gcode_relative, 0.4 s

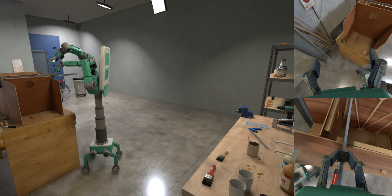R 718 -232 522, 49 51 -71, 72 -69 0, 22. L 306 516 727, 75 -6 -66, 0 -100 9, 116. Base. Camera -587 2260 756, -5 -97 -24, -100 5 0

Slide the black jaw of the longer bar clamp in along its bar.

T1 G91 G1 X0.9 Y-0.2 Z0.1 A0.0 B0.0 C0.0 S48.0
T2 G91 G1 X0.3 Y0.2 Z-0.1
